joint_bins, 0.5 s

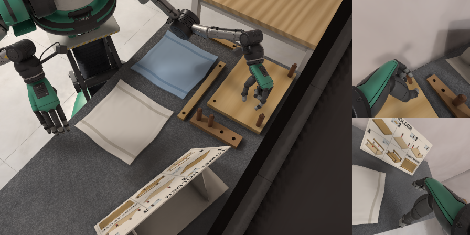R joints 70 63 -44 131 61 -95 56, 456 -198 212, 0 0 -100, 100 0 0, 96, tips 15 -12 123, 21 106 124, 4 106 125, -13 107 122, -28 104 102. L joints 45 29 10 77 40 -75 13, 653 406 124, 21 -41 -89, -95 -31 -8, 23, tips 15 -20 124, 15 -73 125, 6 -43 74, -10 -40 66, -22 -40 59. Torso joints 231. Base. Camera 1093 -113 1077, -46 23 -86, 46 89 0

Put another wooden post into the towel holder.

128 128 128 128 128 128 128 255 128 128 128 128 128 128 128 128 128 128 128 128 128 128 128 133 128 98 151 124 105 109 60 128 128 128 128 128 128 128 128 128 128 128 128 128 128 128 128 128 128 128
